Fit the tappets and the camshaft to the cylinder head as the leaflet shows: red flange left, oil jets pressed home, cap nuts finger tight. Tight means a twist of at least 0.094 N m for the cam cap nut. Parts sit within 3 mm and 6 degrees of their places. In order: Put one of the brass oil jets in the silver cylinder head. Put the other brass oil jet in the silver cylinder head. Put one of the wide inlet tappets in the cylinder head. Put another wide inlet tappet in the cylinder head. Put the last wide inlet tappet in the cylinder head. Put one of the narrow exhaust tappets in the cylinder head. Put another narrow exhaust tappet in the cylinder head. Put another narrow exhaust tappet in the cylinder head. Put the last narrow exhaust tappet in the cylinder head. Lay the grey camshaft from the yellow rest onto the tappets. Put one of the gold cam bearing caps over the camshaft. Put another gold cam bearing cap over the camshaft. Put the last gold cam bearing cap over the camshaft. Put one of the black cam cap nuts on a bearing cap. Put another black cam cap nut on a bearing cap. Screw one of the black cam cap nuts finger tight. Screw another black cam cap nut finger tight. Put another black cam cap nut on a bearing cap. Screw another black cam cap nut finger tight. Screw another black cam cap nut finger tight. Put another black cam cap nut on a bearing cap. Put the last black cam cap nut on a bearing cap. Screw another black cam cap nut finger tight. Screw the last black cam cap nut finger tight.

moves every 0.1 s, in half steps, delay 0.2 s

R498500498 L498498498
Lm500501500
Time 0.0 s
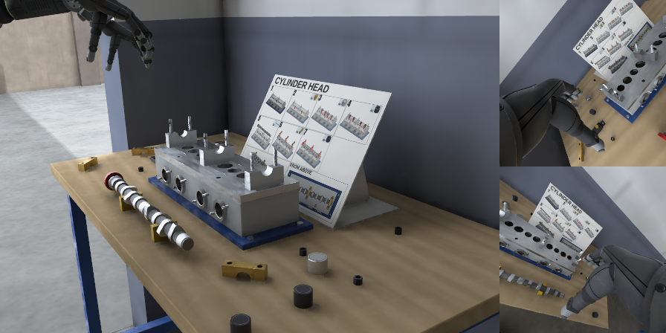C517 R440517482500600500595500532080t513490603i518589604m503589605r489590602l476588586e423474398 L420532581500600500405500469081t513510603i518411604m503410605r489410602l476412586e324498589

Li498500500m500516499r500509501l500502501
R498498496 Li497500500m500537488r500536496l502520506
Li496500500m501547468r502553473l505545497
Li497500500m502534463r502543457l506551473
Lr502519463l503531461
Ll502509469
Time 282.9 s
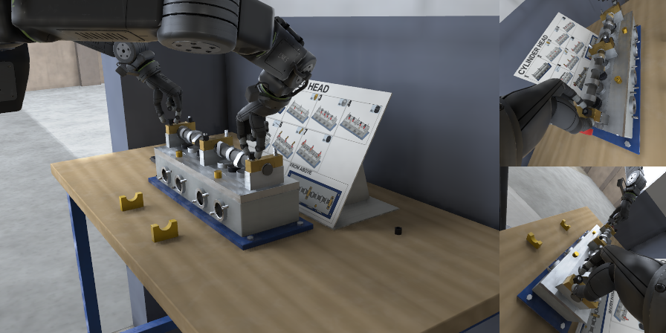C517 R498565487500600500434500575011t512523604i513556605m506536562r492533554l482533549e484499408 L445566573498600500401498515012t512477605i513443606m505464560r492467554l482467549e354496595

R498498498498470498500t500506500 L502496500502380498500t500499500i500503500l500500501
R498500498500484500500t500506500i500496500 L500498500502402498500t500495500i500507500
Rt500505500i500495500 L500498498502436500500i501508500e553506495
R498500498500526500500t500505500 L498498498502470500500t500495500i501508499
R498498498498568498500t500502499i500499499 Lt500495500i501508499
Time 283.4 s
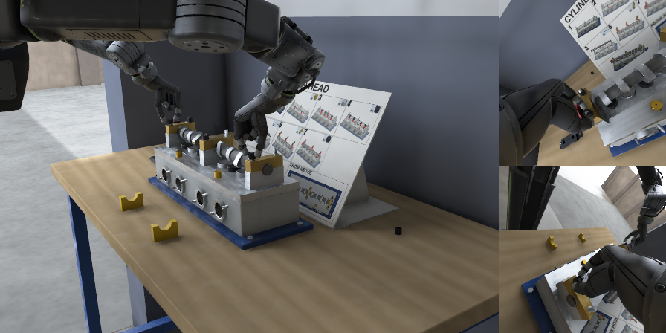C517 R498565487500600500414500551004t512527605i513553605m505536562r492533555l483533550e486499416 L445565573500600499425500434009t512476605i512446606m505464562r492467555l482467550e363503594

R498498498500604498500t501507497i501493497m500500499r500501499e483480424 L496500500502524500500t501498500i501505499
R498498498502620500500t502512495i502488495m500500497r500500498l500500498 L496500498502568502500t501493498i502510497m500500499r500499499l500500499
R498498498502616500500t502514495i502485495r500500497 L496500500502596502500t502487495i503515494m500500497r500500497l500500498e441478507
R498496498502606500500m500500497l500500498 L496500500500600500500t501485494i503518492l501500498
R498496498504596500500m500500497r500500498l500500498 L498500500498594500500t500487495m500500497l501500498
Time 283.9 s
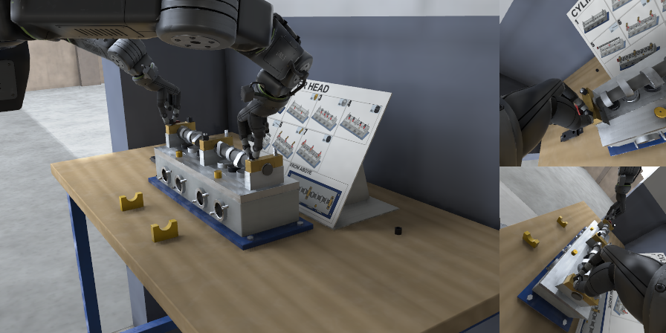C517 R498565487501600499452502588001t512530604i513551605m505536561r492534554l482533549e483496405 L445565573500600500423500436003t513472605i513450606m505464562r492466555l482467550e363502595

R496498498504590500500r500500498e491482483 L498500500498590500500i502518493m500500497r500500498l501500498
R496498500504586500500m500500497r500500498l500500498 L498498500498590498500t500488496r500500498
R496498500502588498500 L498498500500590498500m500500497r500500498l500500498
R498496500502594498500i503485494m500500497r500500498l500501498 L498498502500594498500
R500496500502602498500 L498498502500598500500m500500497r500500498l500500498
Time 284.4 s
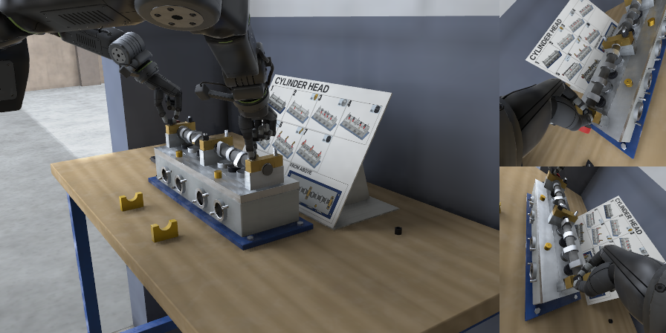C517 R498565487500600499527501596001t512531604i513551605m505537557r492533551l482533546e480491398 L445565572499600500400499506001t513470604i513450606m506464557r492467551l483467547e354497595

R500498500502608498500 L498498500498606500500
R498498500500616498500i502486495m500501498r500501499l500501498e526518573 L498498500496616500500e535522495
R498496500500594498500e524504572 L498498498496612498500t500489496m500499499r499499499l500499499
R498496500500554498500 L500498498496600500500
Rt502514495r499501499 L500498498498580500500e570504486
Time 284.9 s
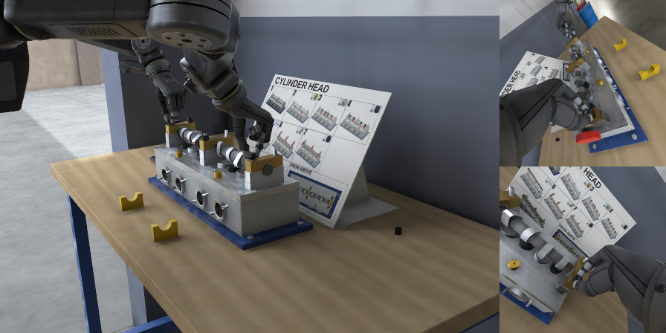C517 R498565487499600500588500548001t513530604i515550605m505537554r492534549l482534544e483497404 L445565573499600501434498575001t513470604i513450606m506464554r492467549l482467544e361500595

R498498498498506498500 L498498498500564500500
L498498498500542500500r500499499l500499499
Rt504515495r500501499 L498498500500522500500
R498498500500500500500
hold
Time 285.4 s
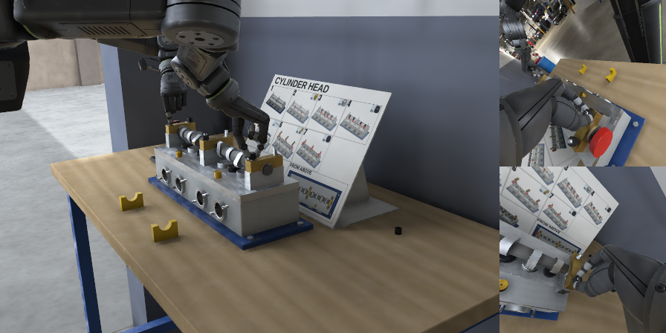C517 R498565487501600500597499525001t512529604i515550605m505538553r491535548l482535543e485496410 L445565572500600500489500599002t513471604i513451606m506463553r491466548l482466543e374502592

hold
R498498500500494500500t503511497i500491497 L498498500500494500500t500491497i502512496r500499500
R500498500500482500500t501503499i500497499 L498498500500482500500t500497499i501504499r500499500
R500498500500448500500t500499500i500501500 L498500500500448500500t500501500i500499500r500501500
R498498498500414500500t500499500i501501500e481486442 L498500500502414500500t500501500i500499500r500501500e436486514
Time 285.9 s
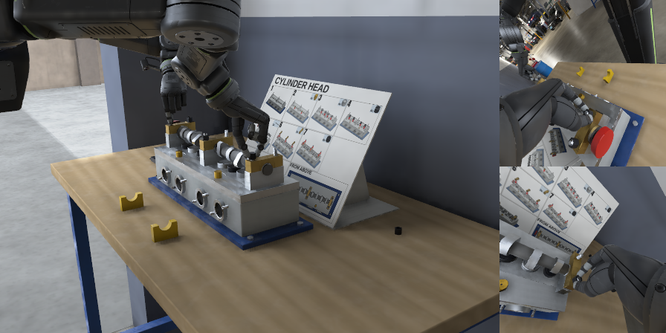C517 R498565487501600500597499526002t512529604i515550605m505538553r492536547l482535542e485496410 L445565572500600500492500600002t513471604i513451606m506463553r492465547l482465543e375502592

R496498498500392500500t500499500i500502500 L496498500500390500500t500502500i499499500
R496498496500384500500t500498500i500503500 L496498500500384498500t500503500i499499499
R498498498500392500500t499496500i500504500e488486475 L496498500498392498500t500506500i499494499m500500502r500500501l500500501e441470507
R500498500502404500500t500497500e498462502 L498498500498404498500t500504500i500495498r500501503l500501503
R502498500502412500500e503480510 L498498498498412498500t500502500m500501506l501502503
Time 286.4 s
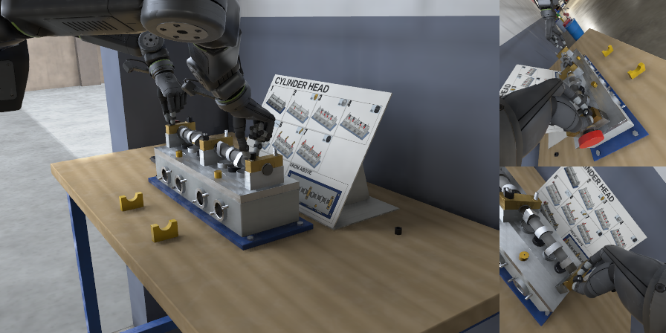C517 R498565487500600499562501578007t512526605i514554605m505538553r492536547l482535542e481493399 L445565573499600501434498575007t513474604i513447606m506463553r492465548l482465543e362499595

R504496500502414500500t500499500i499500500m500499504r500500503l500499503e503514506 L498498496500414498500i501500500m500500504r500500505l501501504
R500496500502410502500t501499500m500500505r500499503 L499496494500412498500i500501500m500499503r500500504l500500503
R498498500502402502500i499500500m500500506r500498506l500498505 L498496496500404498500m500500502r500500503l500500503
R496496500502392502500i499500500m500500505r500500503l500499502 L500496498500392496500i500501500m500500502r500500502
R496498502504394502500m500499504r500500503l500500501 L500498500500384496500r500500502
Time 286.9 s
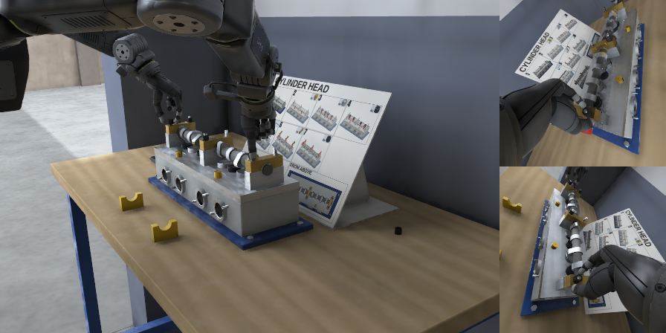C517 R498565487501600498495502600010t512523605i514556605m505537556r492535549l482534545e481493399 L445566573498600500401498513012t513478604i513443605m506463559r492466553l482467547e355494595

R496498502502406502500i499500500l501500501 L500498500502380496500i500499500m499500502l500500501
R498498500502424500500m500500502r500500502e517512560 L500498500502402498500t500496500i500504500e569516492
R498498500500440500500t500502500r500499502l501499503 L500498498502438498500e555502493
R496498498500458500500t500506500i500495500 L498498498502470500500t500496500m500500501
R496498498498472500500 Lt500496500i500504500
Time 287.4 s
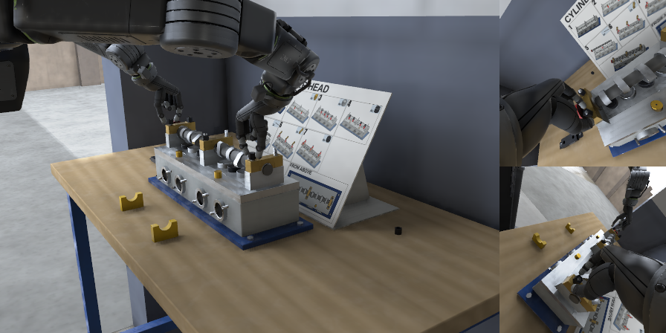C517 R498565487500600500428500569011t513523605i513556605m505536561r492534554l482533548e485500410 L445565573500600499425500434011t513477604i513444605m505463561r492466556l482467550e364499595

R496498500498484498500t500506500i501495500 L496500500500524502500t500496500i500504500
Rt500505500i501494500 L496500500500568502500t500496500i500504500e451486508
R498500500500524498500t500501499i500498499 L496500500500604502500t500499500i500502500
R498500500500568500500t500507497i500493497m500500499l500501499e490492451 L496500500500620500500t500494498i501505498m500500499r500500499
R498500498500596500500t501513495i502488495m500500497r500500498l500500498 L498498500498618500500t501489496i502511496m500500497r500500497l500500498
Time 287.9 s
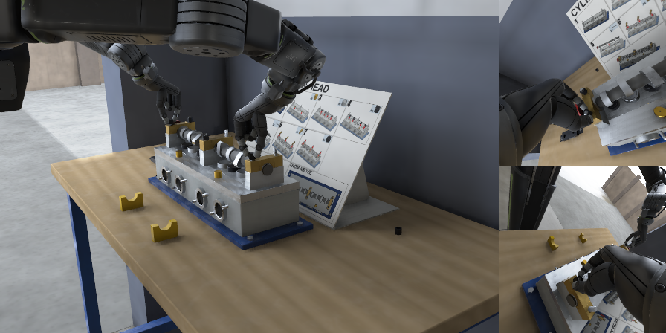C517 R498565487500600500414500551003t513529605i513552606m505537562r492534555l482532550e486501415 L445565573500600500423500436004t513472605i513449605m505463562r492466556l482467550e364498595

R500498496502602500500t502516494i503486495e488490451 L498496498498608498500t501487495i503516494l501500498e486468499
R500498496502598500500m500500497r500500497l501500498 L500496500498598496500m500500497
R498498496502596500500t502514495m500500497l501500498e484468454 L500496502500594496500m500500497r500500498l501500498e510484499
R498498498502596498500r500500498 L500496500500592498500r500500498e522520500
R496498498502596498500m500500497r500500498l500500498e490468477 L500496498498594498500i502515494m500500497r500500498l500500498
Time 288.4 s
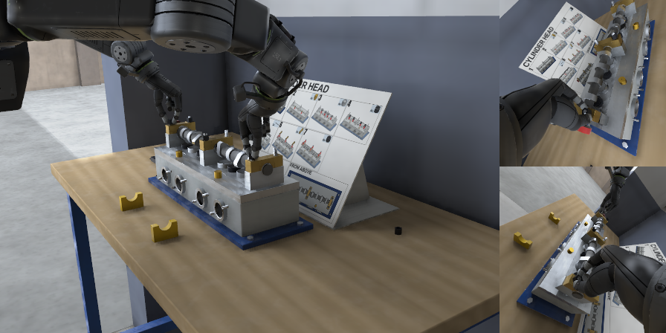C517 R498565487501600499462501592001t513530604i515551605m505537559r492533553l482532548e483497402 L445566573498600500402498519001t512469603i513448605m505463559r492466553l482467548e356492595

R496498498502594500500 L500496498496596498500r500500498l500500498
R496498500504594500500m500500498r500500498l500500498 L500496498496598498500
R498498500502602498500t503513496m500500498r500500498l500501498 L500496496498594500500m500500498r500500498l500500498
R498498500502614498500 L500496496498586500500
R500498500502622498500e521524554 L498496498500572500500
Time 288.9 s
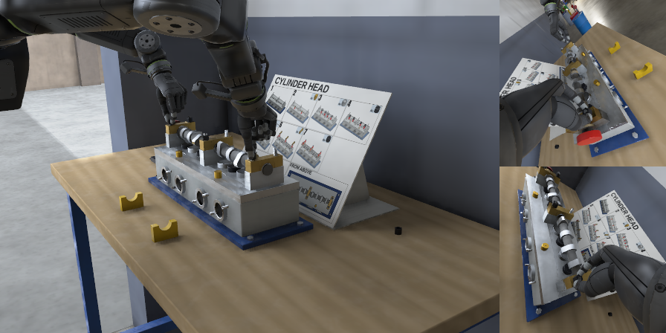C517 R498565487500600499535501594001t512531604i515551605m505537555r492533550l482533545e480493397 L445566573500600501440499580001t513469604i513449605m505463556r492467550l482467545e363498595

R500498500502624496500t503512496m500501499r500501499 L498496498500558500500t501490496i502513495m500500499r500499499l500499499e555504487
R498498500500590496500t501506498i500494498 L498496498500534500500t500495498i501506498
R498498500500540496500t500501499i500501500m500500501r500500501 L498496498500508500500t501500500i500499500m500500501r500500501l500500501
R498500498498478498500t500501499i500503500m500499501r500499501 L498496498500466500500t500501500m500500501r500501501l500501501
R498500498498428500500t501500499i500503500 L496496498502424500500t500501500i500498500
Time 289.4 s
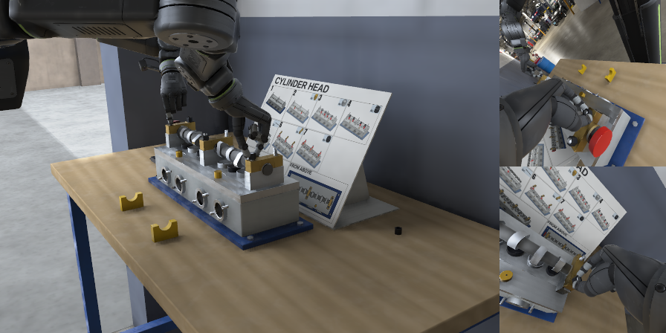C517 R498565487500600501594500534002t513528605i515549605m505538553r492534548l482534544e484497407 L445566573500600500489500599002t513471604i513449605m505463554r492466548l482466543e375500592

R498500496498396500500t501500500i500503500e479482440 L496498498500396500500t500502500i500498500e426484516
R498498496500384500500t500497500i500504500 L496498500500384500500t500502500i500497500
R498498496500388502500i500503500 L498498500500390498500i500499500
R500498498502400502500 L498498500500400498500
R502496500502408500500 L498498498498408496500
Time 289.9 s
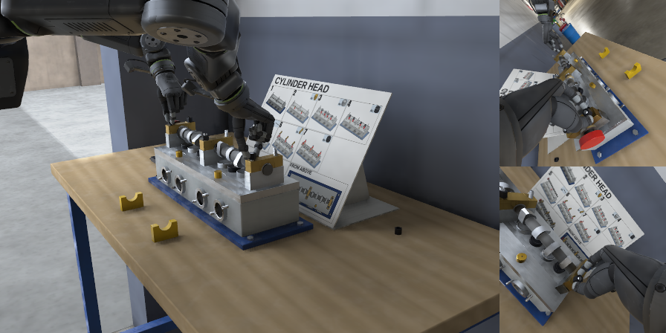C517 R498566487500600499566501575006t513527604i515554605m505537554r492533549l482534544e481495399 L445565573499600501438498579007t513473604i513446605m505463555r492467549l482467544e363498595

R504496500502412500500t500498500i499500500m500500503r500500503l500500502e503514506 L498498496498410498500t500501500
R502496500502410500500i498500500m500500505l500499503 L499498494498410498500t500502500i500499500m500500502r500500503l500500501
R498498500502404502500m500500505l499501504 L498496496500404498500t500503500l501500504
R498496502504394502500m500500505r500500502l500499504 L500496498500394496500m500501506e516526501
R496496502504392502500m500500503 L502496500502386496500i499499500r500500502l500500503
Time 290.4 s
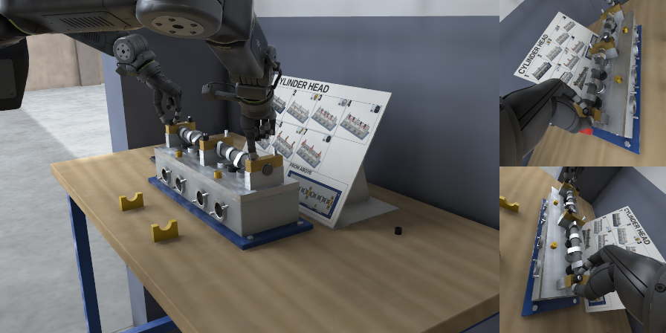C517 R498566487501600498498502600010t512523604i514556605m505537557r492533551l482533545e481494398 L445566573498600500401498515008t513475604i513445605m505463555r492467550l482467545e356493595

R496496502502404500500r500500502l500500501 L502498502502382496500m500500504e569516494
R498498502502420500500m500500501l500500501 L500498500502396498500t500496500i500504500m500499503r499499503l500500502
R498500500500438500500 L498498498502430498500
R498498498500454500500t500504500i500496500r500501501 L496498498502464500500i500505500m500500501
R496498498498468500500 Lt499497500i500504500r500500501
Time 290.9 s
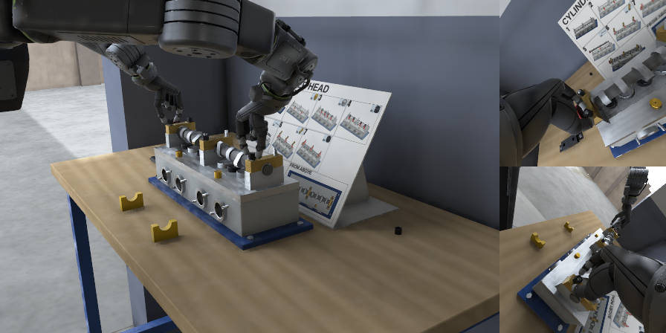C517 R498565487500600501429500571010t512523604i513556605m505536562r492533554l482533549e485501409 L445565573500600500423500436010t513476604i513444605m505464561r492467554l482467549e364497595

R496498500498480500500t500504500i500496500e506496527 L496498500500514502500i500504500
Rt500504500i500495500 L498500500500560502500t500497500
R498500500500516498500 L498500500500598502500t500499500e437486508
R498500498500560498500t500504500i500500499 L496500500500618500500t501494498i502508497m500500499r500500499l500500499
R498498498500594498500t501502499i501496499 L496498498498618498500t501488496i503513495m500500497r500500497l500500498
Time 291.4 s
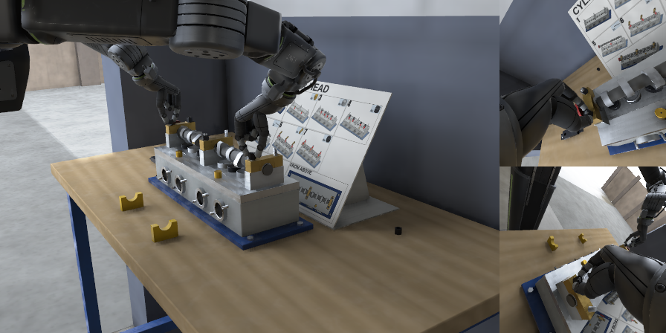C517 R498565487500600500414500551004t512527604i513552606m505536562r492534555l482533550e486501415 L445565573500600500425500434004t513473604i513449606m505463562r491466556l482467550e365498594

R498498496502602500500t501508497i501491497m500500499r500500499l501500499 L496498498498610498500t501487496i503516494l501500498
R498498496502598500500t502513495i502485495m500500497r500500497l501500498 L498496500498600498500m500500497r500500498l501500498
R498498496502596500500t502513495i503484494e484470454 L500496502498594498500t502490497m500500497r500500498l501500498e508486499
R498498498502596500500t502512496m500500497l501500498 L500498502500592498500r500500498
R498498498502596500500m500500497r499500498l500500498 L500496498498594498500m500500497r500500498l500500498
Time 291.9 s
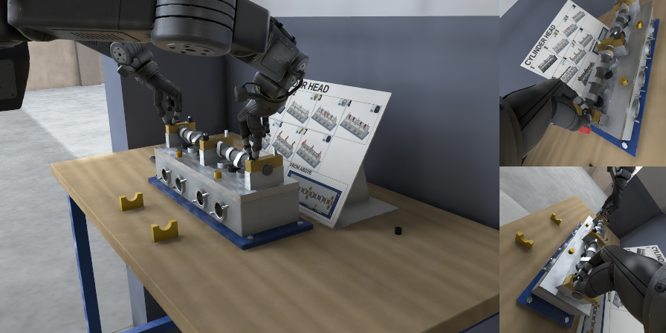C517 R498566487501600499459501591001t512530604i513551605m505536561r492534554l482533549e483499402 L445566573498600500401498516001t512469603i514449606m505463559r492466553l482467548e356493595

R496498498502594500500r499500498e493486485 L500496498498596498500
R496498498502594500500i501484494m500500497r500500498l500500498 L500498498496598498500m500500498r500500498l500500498
R496498498502602498500 L498496498498594498500m500500498r500500498
R498498500502612498500m500500498r500501498l500501498 L498496496498588500500
R498498500504622496500m500500498 L498498498498576500500
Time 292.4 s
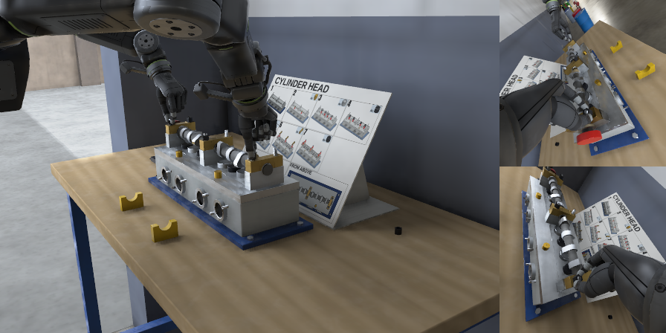C517 R498565487500600498531502595001t512530603i515551606m505537557r492534551l482533546e480493397 L445566573499600501438499578001t513470604i514449606m505463555r492467550l482467545e363497595

R498498500502626496500e526522571 L498498498500562500500t502490496m500499499r500499499l500499499e559506487
R498496500502602496500m500501498r500501498l500501499e525504577 L498498498500544500500
R498496500500560496500
hold
Lt501488496m500500499r500499499l500499499
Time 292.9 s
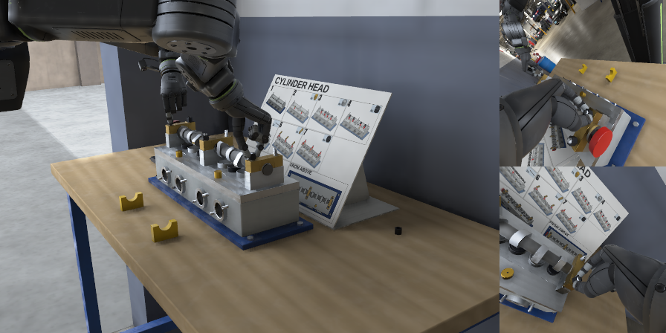C517 R498565487499600500594500535001t513529604i514550605m505537554r492535548l482534544e484498406 L445566573500600500489500599002t513471604i514450606m506462553r492466548l482466544e375500592

hold
hold
R498498500500494500500t502507498i501493498 L496496500500494500500t501494498i500508497
R498498500500482500500t500501500i500500501 L496496500500484500500t501500500i500501500m500500501r500501501l500501501
R498498500500450500500t500499500i500501500 L496498500500450500500t500501500i500499500
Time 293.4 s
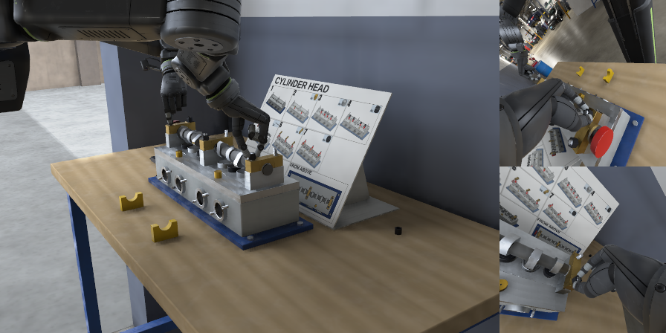C517 R498565487501600500597499525002t512529604i514549605m505538553r492535547l482535543e485498409 L445566572500600500492500600002t513471604i514450606m506462552r492465547l482465543e376500592

R498500498500414500500t500499500i500501500e481486442 L498498500500414500500t501502500i501499500e436486514
R498500496500392500500t500498499i500502499 L498498500500390500500t500502500i500498500
R496500496500384502500t500498500i500503500 L496498500500384498500t500503500i500498500
R498498498502390502500t500497500i500504499 L496498500500390498500i500497499
R500498500502400500500t500498500e497482492 L498498500500400498500e464460501
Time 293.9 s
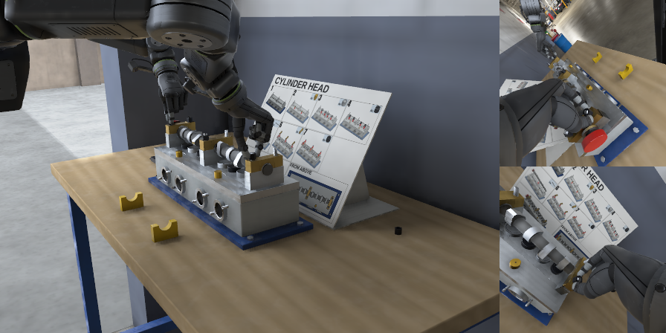C517 R498565487500600499575500566006t513526604i514552606m505538553r492535547l482535543e482496400 L445565573499600501449499586006t513473604i514447606m506462553r492466548l481466544e366498594

R502496500504408500500 L498498498498406498500
R502496500502410500500t500499500i499501500m500499504r500499503l500500501e505518509 L498498496498410498500m500501502r500500501l500500501
R500496500502408500500m500500505l501498503 L499498494498410498500t500501500i499499500m500501504r500501502l501501503
R498498500502400502500m500500505r500498504l500499504 L498496496500400498500t500502500m500500505r500499504
R498498500502390502500m500500505r500499505 L500496498502390496500i499500500m500500505r500500503
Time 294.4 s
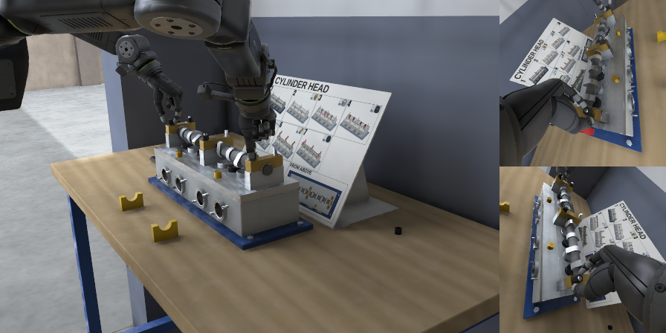C517 R498566487501600499506501600010t512524604i514556605m505537554r492535548l482535544e481493398 L445566573498600500403498524010t513475604i514444605m506463554r492466548l481466544e357491595

R496498502502396502500l500500502 L502496500502382496500m500500505r500501503l500501502
R496498502502410500500m500499503r500501503 L502498500502382496500i499500500r500500504l500500504
R498498500502428500500m500500502r500500501l500500501e515508558 L500498500502410498500t500497500i500504500l500500503e567512492
R498500498500444500500t500501500r500500501l500500502 L498498498502444500500
R496498498500460500500t500504500i500497500 Li500504500
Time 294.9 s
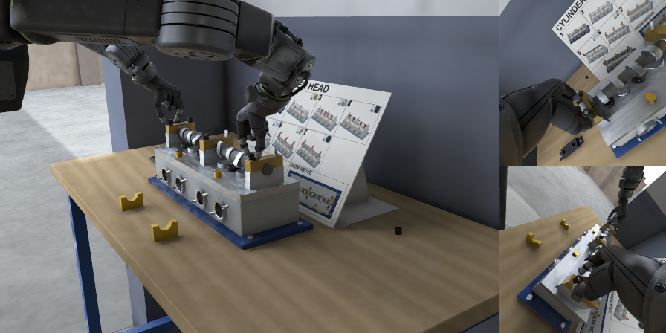C517 R498565487501600500434500575010t512523604i513556605m505536561r492533554l482533548e484501408 L445565573500600499418499443011t513477604i513444605m506463561r492467554l482468548e362497595

R496498500498472500500 Lt499497500i500504500
Rt500504500i500497500 L496500500500532500500i500504500
R498498500498496500500t500503500i500497500 L498500500500578500500i501504500
R498500498500534498500t500503500i500497500 L496500500500610500500t500499501i500499500
R496500498500576498500t500503500i500496500 L494498499500622500500t501496499i501505498r500500499
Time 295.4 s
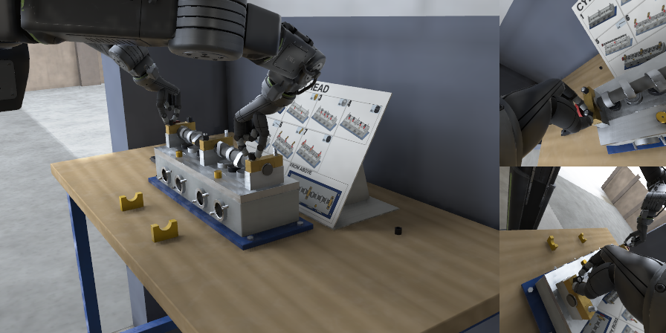C517 R498565487500600500414500551005t513527604i513554605m506537562r492533555l482533550e486502415 L445565573500600500431500428005t512473604i513449605m506463562r492466556l482467550e367497594

R496498496500600500500t500499500i500499500e482484426 L496498498500614498500t501491497i501511496m500500498r500500497l500500498e468466501
R498498496502600500500t501505499i501496499 L498496498498602498500t502487495i503516494m500500497l501500498
R498498496502594500500t502511496i501491496m500500497r500500498l501500498 L500496500498594498500t501490496i503517494e508476499
R500498498502592500500t502515495i502486495 L500496502500592498500t501491497i503518494m500500497r499500498l501500498
R498498498502594500500t502512496r500500497 L500496500500594498500r499500498
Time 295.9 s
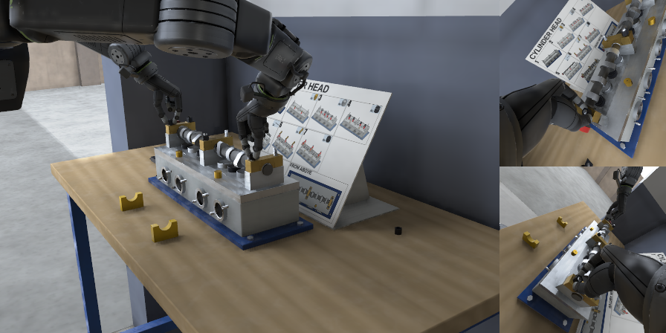C517 R498565487501600499451501587004t512528604i513552605m506537562r492533555l482533550e483499404 L445566572498600500400498506002t513470603i513448605m506463560r492466553l482467548e356492595

R496498500502596500500i503485495m500500497l500500498 L500496500498596498500i503516494m500500497r500500498l500500498
R496498500502598500500t500511496r500500498 L500496498496598498500i503516494r500500498l500500498
R496498500502600498500m500500497r500500498l500500498 L500496498496598498500
R496498500504608498500m500500497r500500498l500500498 L498496498498594498500m500500498r500500498l500500498
R498498500504616496500 L498496498498584500500e565512488
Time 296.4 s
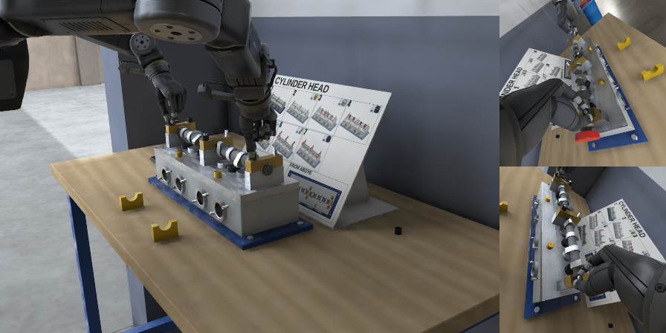C517 R498566487500600498522502597001t513531604i514552605m506537557r492533552l482533547e480494397 L445566573499600501430498571002t513470603i514449606m506463556r492466550l482467546e361496595

R500496502502624496500t502511496m500500498r500500498l500501498 L498496498498570500500
R500496502502620496500t502509497i501488496l500500499e527518577 L498496498500556500500t500492497i501513495m500500499r500499499l500499499
R498496500502582496500t501504499i500496499r500501500 L498496500500530500500t500497499i500505499l500499500
R498498500500530496500t500501499i500502500m500500501r500500501l500500501 L498498500500502500500t501500500i500499500m500500501r500500501l500500501
R498500500500468498500t500501499i500503500l500500501e495490484 L498498500502458500500t500501500i501498500m500500501r500501501
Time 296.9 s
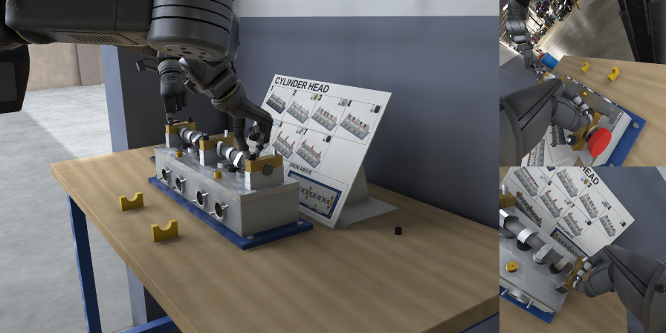C517 R498565487499600500590501543001t512529604i515550605m506537554r492533549l482534544e483500404 L445566573500600500485500599002t513471604i514450605m506463554r492466548l482467544e374500593

R498500498498420500500t500500499i500503500 L498498498502418500500t500502500i501498500
R498498498500392500500t500499500i500503500 L496498498500392500500t500502500i500498500
R498498498500384500500i500503500e483490460 L496496498498384500500t500503500i500497500e425474511
R498496498502388500500i500501500 L498498500498388498500t500502500
R500496498502398500500t500497500i499501500m500500503r500500502l500500501e496462496 L498498500500398498500t500501500e470476501
